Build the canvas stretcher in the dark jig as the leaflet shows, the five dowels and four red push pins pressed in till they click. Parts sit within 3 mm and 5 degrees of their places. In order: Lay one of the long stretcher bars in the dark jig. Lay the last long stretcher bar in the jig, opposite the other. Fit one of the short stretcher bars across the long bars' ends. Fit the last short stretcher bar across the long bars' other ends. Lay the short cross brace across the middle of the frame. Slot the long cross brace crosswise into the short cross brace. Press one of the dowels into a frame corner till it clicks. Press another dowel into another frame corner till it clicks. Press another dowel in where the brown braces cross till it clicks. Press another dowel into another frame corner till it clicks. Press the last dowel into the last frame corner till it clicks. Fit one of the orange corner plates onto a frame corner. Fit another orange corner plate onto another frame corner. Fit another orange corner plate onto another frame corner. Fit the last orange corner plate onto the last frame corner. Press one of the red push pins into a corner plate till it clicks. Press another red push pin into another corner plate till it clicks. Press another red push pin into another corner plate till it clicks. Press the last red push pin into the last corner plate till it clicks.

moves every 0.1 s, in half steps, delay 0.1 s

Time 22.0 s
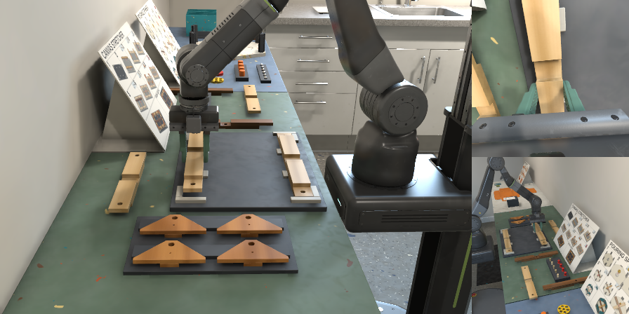C525 R477629519500600499600500502039e536498512

R500514500
R503514501
R502514499
R502510499
hold
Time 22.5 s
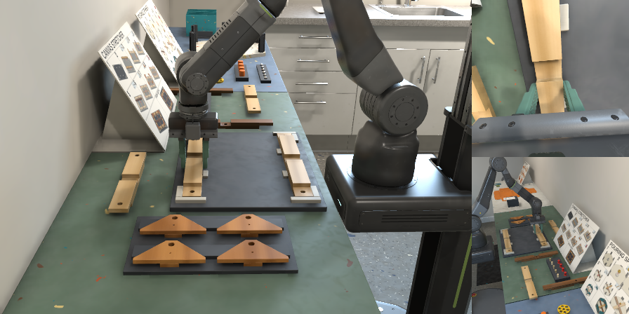C525 R477633519500600499600500502039e533500512

R501500502
hold
R501500502503500501514
R501500502503500501513
hold
hold
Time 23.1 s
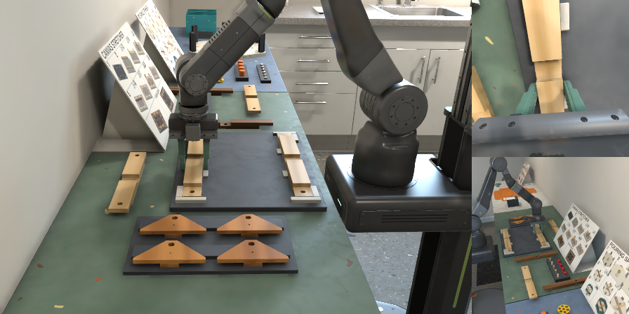C525 R477634519500600499600500502052e532501512

R502496499500500500500
R504474499
R500452500
R476444490
R446452474
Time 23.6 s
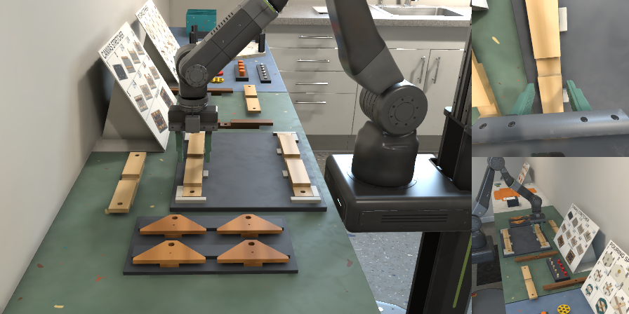C525 R475626519500600499600500502052e536498512

R423470466
R413488463500500500508
R413500463
R417506465
R424508468
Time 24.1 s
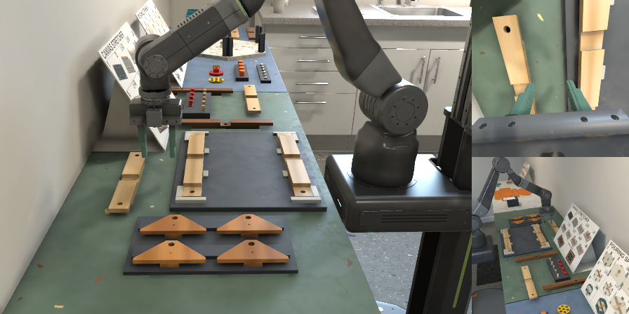C525 R453623509501600500600499502060e525506507

R433510473
R450512481
R469514490
R487510495
hold
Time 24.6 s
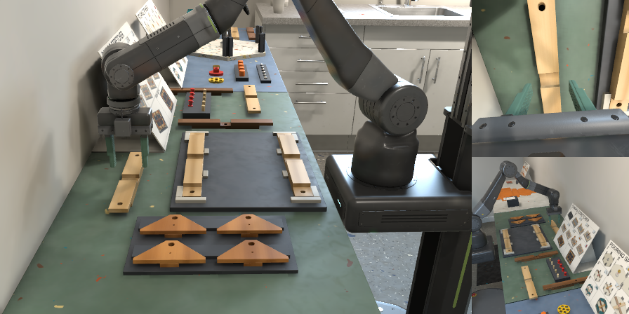C525 R441626505501600500600499502060e517513505

hold
hold
R501518502
R501536504
R502544503
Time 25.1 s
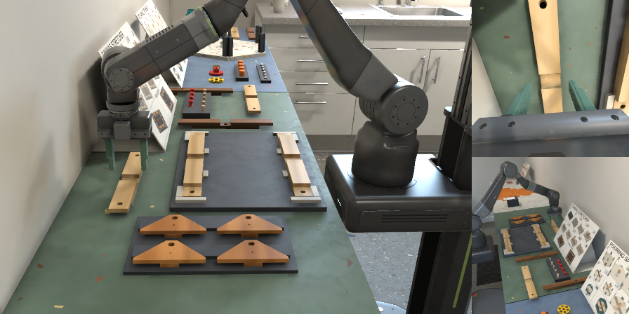C525 R441630505500600499600500502060e515515504

R501536502
R502526499
R502518499500500500460
R502508499500500500460
R503502501500500500460
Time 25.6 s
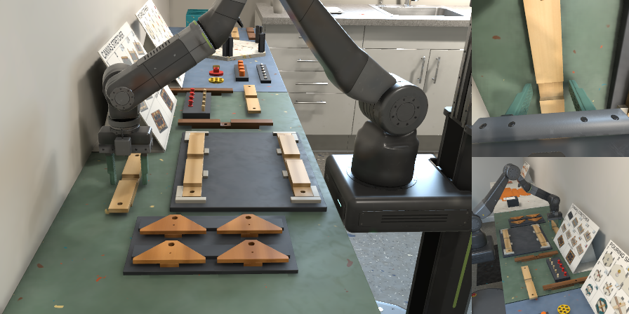C525 R441637504501600499600499502060e512519504

hold
R501498502500500500460
R501498502500500500490
R501492502500500500490
R503468501500500500490
R508440497499496503500
